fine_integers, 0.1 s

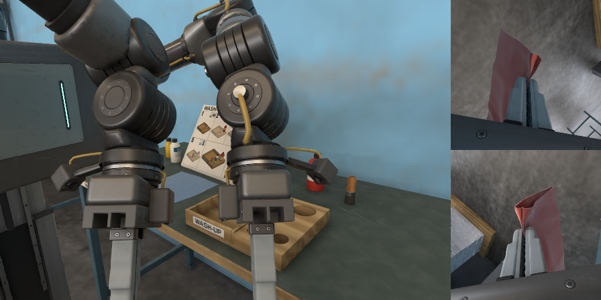R 523 -112 183, 27 -44 -85, -46 72 -52, 3. L 640 -36 183, 27 -44 -85, 46 -72 52, 3. Base. Camera 724 -247 401, -50 83 -27, 86 51 -2
52318,-11226,18295,-8105,27772,-7800,252,64026,-3551,18333,25066,7224,1950,259,0,0,0

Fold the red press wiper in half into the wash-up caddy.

51938,-11224,18500,-8064,27750,-7820,383,63694,-3528,18575,25059,7199,2022,297,3146,0,-2
